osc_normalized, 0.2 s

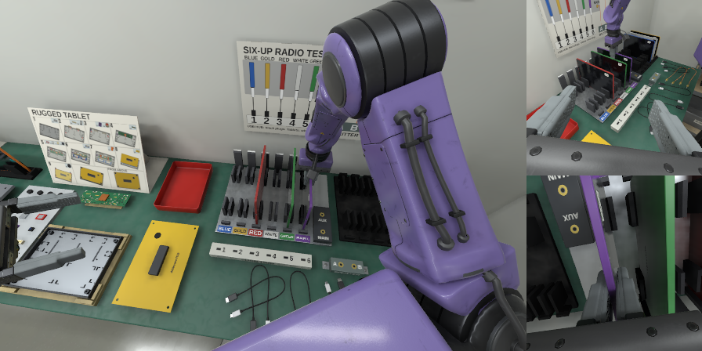R 461 -325 951, -1 1 -100, 48 88 0, 12. L 384 221 1185, 13 -93 -33, -98 -7 -17, 94. Base. Head -21 52. Camera 120 -27 1526, 57 -22 -79, -36 -93 0

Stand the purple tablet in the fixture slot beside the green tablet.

[-0.002, 0.001, -0.007, 0.000, 0.000, 0.000, 1.00, 0.000, 0.000, 0.000, 0.000, 0.000, 0.000, -1.00, 0.000, 0.000, 0.000, 0.000, 0.000]
